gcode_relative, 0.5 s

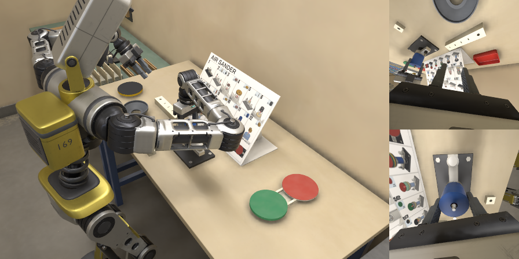R 394 -102 111, 0 0 -100, -100 -1 0, 58. L 440 209 202, 33 -55 -76, 86 51 0, 36. Base. Camera -330 -886 934, 55 57 -62, 72 -69 0

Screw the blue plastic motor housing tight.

T1 G91 G1 X0.0 Y0.0 Z0.0 A0.0 B0.0 C14.5 S71.2
